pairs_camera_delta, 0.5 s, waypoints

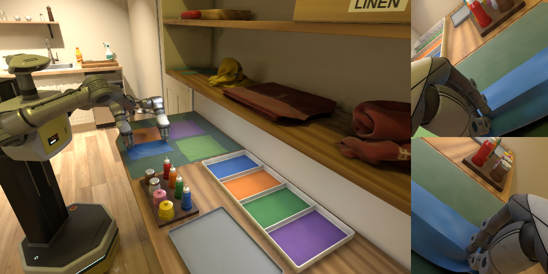R -436 50 1307, 4 92 38, 50 32 -81, 0, tips 18 45 133, 27 57 136, 7 56 135, -11 46 60. L -259 10 1392, 4 92 38, -50 -31 81, 0, tips 18 -44 133, 25 -59 134, 7 -58 134, -12 -46 60. Base. Camera 699, 2 -89 -46

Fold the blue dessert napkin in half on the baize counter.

R: position x=-4 y=+3 z=+7 rotation rx=+1.4 ry=-0.3 rz=+1.4 thumb thumb_x=+1 thumb_y=+13 thumb_z=-5 index index_x=-3 index_y=-8 index_z=-3 middle middle_x=-1 middle_y=-7 middle_z=-3 ring ring_x=+0 ring_y=+0 ring_z=+0 | L: position x=-3 y=+3 z=+6 rotation rx=+2.0 ry=-0.1 rz=+1.1 thumb thumb_x=+0 thumb_y=-11 thumb_z=-5 index index_x=-1 index_y=+6 index_z=-2 middle middle_x=-1 middle_y=+5 middle_z=-3 ring ring_x=+0 ring_y=+0 ring_z=+0 | base forward=+0 left=+0 turn_left=+0.0
